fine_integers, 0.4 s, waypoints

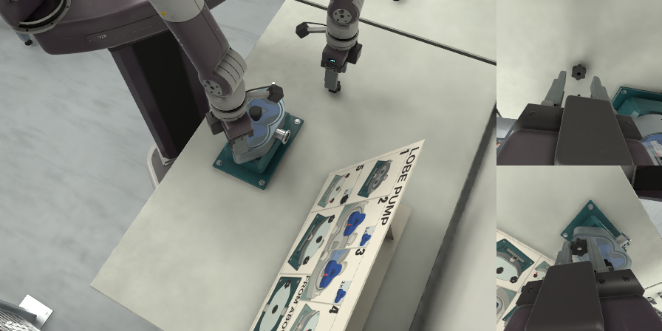R 371 78 137, 0 0 -100, -100 -4 0, 32. L 253 375 57, 0 0 -100, 64 -77 1, 49. Base. Camera 852 -23 943, -46 11 -88, 38 92 -8
37122,7777,13689,22604,-21816,-36,3221,25319,37546,5691,29521,10612,41,4915,0,0,0

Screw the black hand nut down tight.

37149,7771,13709,22582,-21816,-35,4921,25351,37547,5678,29523,10612,39,4915,8,7,-5
